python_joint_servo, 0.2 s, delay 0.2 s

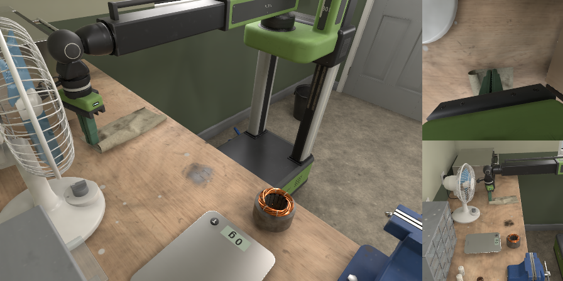R joints -3 369 0 -90 -12, 938 44 20, 0 0 -100, 26 -97 0, 2. Torso joints 657. Camera 1135 706 498, -56 -56 -61, -72 69 3
arm.servo_j([-0.048, 0.369, 0.003, -1.573, -0.216])
arm.gripper.move(0.002)
torso.move(0.657)

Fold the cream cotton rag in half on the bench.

arm.servo_j([-0.042, 0.370, 0.003, -1.572, -0.206])
arm.gripper.move(0.001)
torso.move(0.660)
